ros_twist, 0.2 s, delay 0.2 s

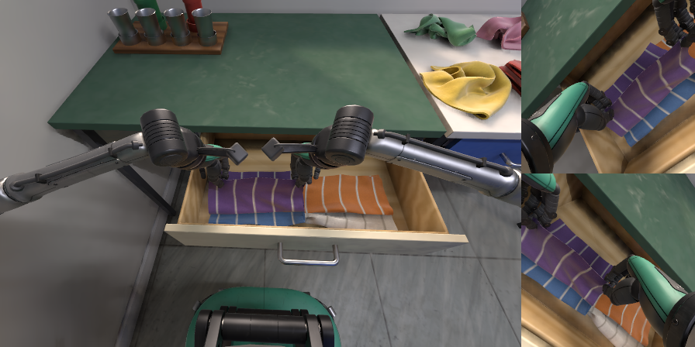R 434 -74 729, -27 0 -96, 95 17 -26, 0, tips 16 46 121, 20 56 125, 4 54 124, -12 50 122, -27 52 109. L 430 117 720, -27 0 -96, -95 18 26, 0, tips 17 -48 121, 22 -59 126, 4 -55 124, -12 -52 122, -28 -54 109. Base. Camera 198 3 1152, 52 3 -85, 4 -100 -1

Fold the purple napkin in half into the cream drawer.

right_twist: {linear: {x: 0.058, y: 0.004, z: -0.053}, angular: {x: 0.00, y: -0.17, z: 0.01}}
right_gripper: {position: 0.000}
right_thumb: {thumb_x: 0.000, thumb_y: 0.000, thumb_z: 0.000}
right_index: {index_x: 0.000, index_y: 0.000, index_z: 0.000}
right_middle: {middle_x: 0.000, middle_y: 0.000, middle_z: 0.000}
right_ring: {ring_x: 0.000, ring_y: 0.000, ring_z: 0.000}
right_little: {little_x: 0.000, little_y: 0.000, little_z: 0.000}
left_twist: {linear: {x: 0.052, y: -0.003, z: -0.048}, angular: {x: 0.00, y: -0.13, z: 0.00}}
left_gripper: {position: 0.000}
left_thumb: {thumb_x: 0.000, thumb_y: 0.000, thumb_z: 0.000}
left_index: {index_x: 0.000, index_y: 0.000, index_z: 0.000}
left_middle: {middle_x: 0.000, middle_y: 0.000, middle_z: 0.000}
left_ring: {ring_x: 0.000, ring_y: 0.000, ring_z: 0.000}
left_little: {little_x: 0.000, little_y: 0.000, little_z: 0.000}
cmd_vel: {linear: {x: 0.000, y: 0.000}, angular: {z: 0.00}}
